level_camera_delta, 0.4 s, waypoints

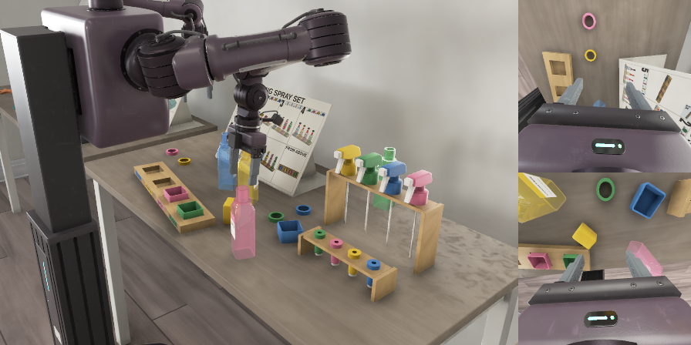R -43 522 1190, -11 99 -8, 59 -1 -81, 78. L -210 442 1667, 0 100 0, 88 0 47, 80. Base. Camera 679, 0 40 92, 100 0 0

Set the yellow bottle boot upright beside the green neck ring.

R481498477491432507500 L500500500500500500500 B500500500
